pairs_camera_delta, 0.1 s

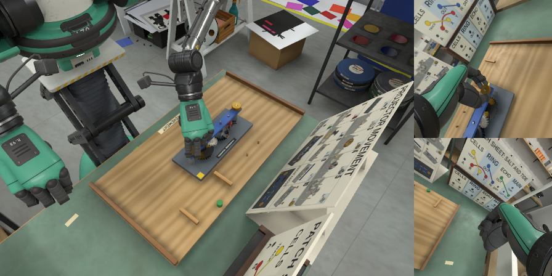R -247 89 511, -1 61 79, 71 56 -42, 0, tips 21 44 80, 17 48 124, 6 44 75, -10 40 66, -22 38 59. L -42 26 769, -1 61 79, -23 -77 59, 19, tips 16 -30 124, 24 -64 125, 6 -64 125, -10 -43 56, -22 -42 51. Base. Camera 724, 1 -61 -79

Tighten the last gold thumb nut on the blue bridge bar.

R: position x=-1 y=+0 z=+0 thumb thumb_x=+0 thumb_y=+0 thumb_z=+0 index index_x=+0 index_y=+0 index_z=+0 middle middle_x=+0 middle_y=+0 middle_z=+0 ring ring_x=+0 ring_y=+0 ring_z=+0 little little_x=+0 little_y=+0 little_z=+1 | L: position x=-1 y=+0 z=-1 rotation rx=-0.6 ry=+12.0 rz=+16.0 grip=-15 thumb thumb_x=+3 thumb_y=-30 thumb_z=-13 index index_x=-2 index_y=+16 index_z=-5 middle middle_x=+0 middle_y=+13 middle_z=-6 ring ring_x=+0 ring_y=+0 ring_z=+0 little little_x=+1 little_y=+1 little_z=+1 | base forward=+0 left=+0 turn_left=+0.0
